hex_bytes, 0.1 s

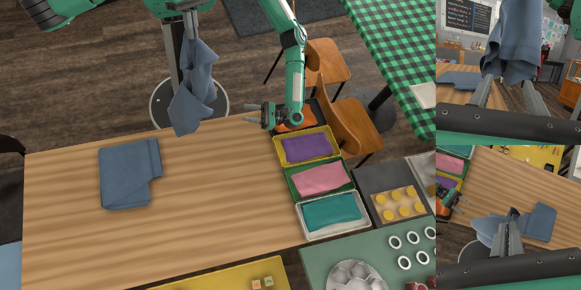R -50 632 625, 11 88 -45, -75 -22 -62, 4. L 154 1071 632, -99 -14 7, 7 0 100, 50. Base. Camera 1293, 3 91 41, 100 -3 0

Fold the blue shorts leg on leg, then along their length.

800800800800800800FCB8008008008008008008AA800800800
